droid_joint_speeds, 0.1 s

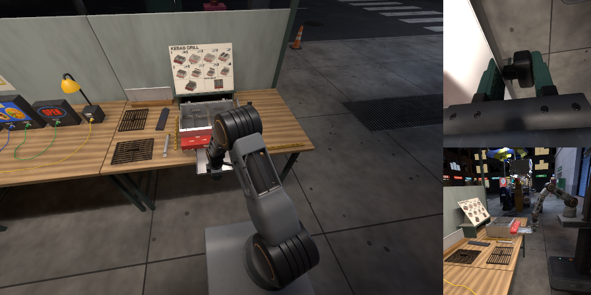R joints -16 50 108 0 22 -74, 469 120 33, 1 0 -100, -100 0 -1, 38. Torso joints 579. Base. Head -8 50. Camera 17 156 802, 64 -9 -77, -14 -99 0

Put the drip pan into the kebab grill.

[0.02, 0.04, -0.10, 0.00, 0.06, -0.02, 1.00, 0.000, 0.000, 0.000, 0.00, 0.00, 0.00]
